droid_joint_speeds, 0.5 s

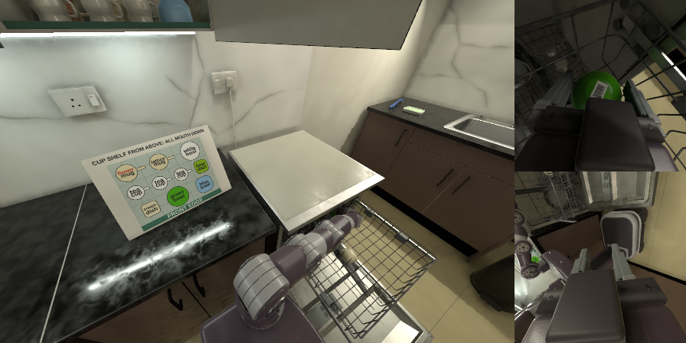R joints 59 33 21 87 -158 -80 110, 289 -405 814, 1 70 -71, -1 -71 -70, 42. L joints 7 108 -10 25 -70 33 94, 729 384 606, 55 58 -61, 73 -68 0, 94. Torso joints 542. Base. Head 60 40. Camera -15 73 1428, 38 66 -64, 87 -50 0

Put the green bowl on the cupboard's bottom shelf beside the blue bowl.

[0.00, 0.00, 0.00, 0.00, 0.00, 0.00, 0.00, 0.55, 0.00, -0.07, 0.05, 0.07, -0.07, -0.01, 0.08, 0.09, 0.000, 0.000, 0.000, 0.000, 0.00, 0.00]
